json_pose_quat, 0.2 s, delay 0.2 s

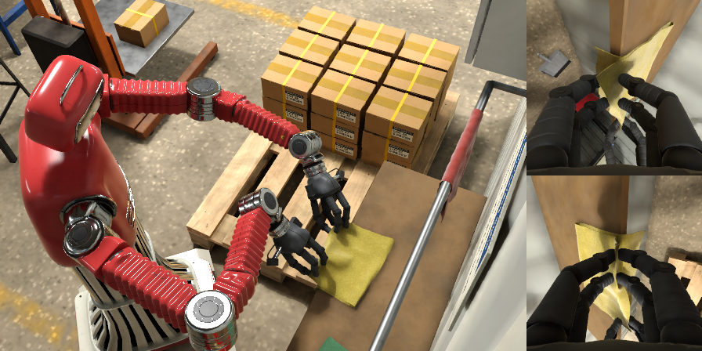R 546 -357 38, 45 -46 -77, -56 53 -64, 0, tips 18 -2 147, 18 11 147, -18 8 148, -18 -7 148. L 643 -252 15, 10 -81 -58, 47 -48 74, 9, tips 18 12 147, 18 -13 146, -18 -13 146, -18 13 146. Camera 327 -979 1352, 11 58 -81, 96 -28 -8
{"right": {"position": [0.546, -0.357, 0.038], "rotation": [0.126, -0.369, 0.864, -0.318], "gripper": 0.000, "thumb": [0.018, -0.002, 0.147], "index": [0.018, 0.011, 0.147], "middle": [-0.018, 0.008, 0.148], "ring": [-0.018, -0.007, 0.148]}, "left": {"position": [0.643, -0.252, 0.015], "rotation": [0.452, 0.857, 0.239, -0.069], "gripper": 0.009, "thumb": [0.018, 0.012, 0.147], "index": [0.018, -0.013, 0.146], "middle": [-0.018, -0.013, 0.146], "ring": [-0.018, 0.013, 0.146]}}

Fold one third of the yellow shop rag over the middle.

{"right": {"thumb": [0.018, 0.028, 0.125], "index": [0.018, -0.032, 0.116], "middle": [-0.018, -0.036, 0.114], "ring": [-0.018, 0.038, 0.114]}, "left": {"position": [0.641, -0.243, 0.015], "rotation": [0.454, 0.855, 0.240, -0.072], "gripper": 0.000, "thumb": [0.018, 0.004, 0.147], "index": [0.018, -0.008, 0.146], "middle": [-0.018, -0.008, 0.146], "ring": [-0.018, 0.006, 0.146]}}
